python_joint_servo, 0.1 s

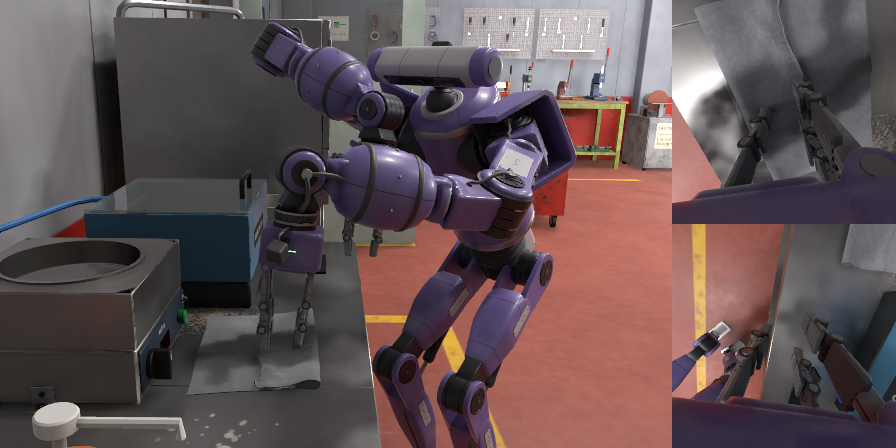R joints 153 43 -102 111 -76 69 50, 512 97 93, 18 0 -98, 70 -71 12, 36. L joints 104 52 -45 66 69 -96 -103, 780 183 26, 13 -2 -99, 70 -71 11, 34. Torso joints 284. Camera 1349 853 425, -69 -68 -25, -70 71 1
right.servo_j([2.676, 0.746, -1.772, 1.929, -1.325, 1.207, 0.866])
right.gripper.move(0.036)
left.servo_j([1.815, 0.899, -0.793, 1.146, 1.204, -1.682, -1.799])
left.gripper.move(0.034)
torso.move(0.284)

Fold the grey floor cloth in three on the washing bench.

left.servo_j([1.808, 0.909, -0.790, 1.160, 1.213, -1.693, -1.796])
left.gripper.move(0.035)
